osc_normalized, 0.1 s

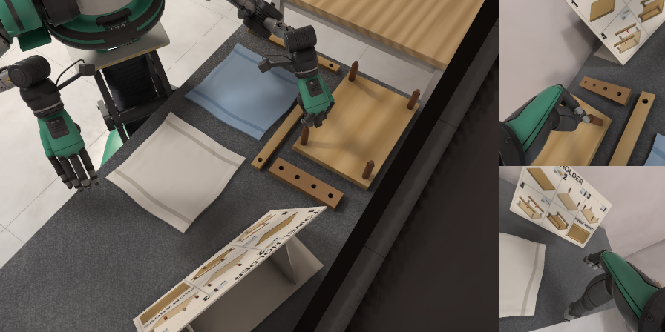R 456 -198 213, 0 0 -100, 100 0 0, 96, tips 15 -12 123, 21 106 124, 4 106 125, -13 107 122, -28 104 102. L 535 339 112, 2 -1 -100, -100 4 -2, 0, tips 9 -54 119, 19 -36 119, 6 -45 69, -10 -41 60, -21 -41 54. Base. Camera 1093 -113 1077, -46 23 -86, 46 89 0

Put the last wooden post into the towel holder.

[0.000, 0.000, 0.000, 0.000, 0.000, 0.000, -1.00, 0.000, 0.000, 0.000, 0.000, 0.000, 0.000, 0.000, 0.000, 0.000, 0.000, 0.000, 0.000, 0.000, 0.000, 0.000, 0.000, 0.000, 0.000, 0.000, 0.000, 0.000, 1.00, 0.013, -0.099, -0.063, 0.021, 0.098, -0.071, 0.000, 0.000, 0.000, 0.000, 0.000, 0.000, 0.000, 0.000, 0.000, 0.000, 0.000, 0.000]
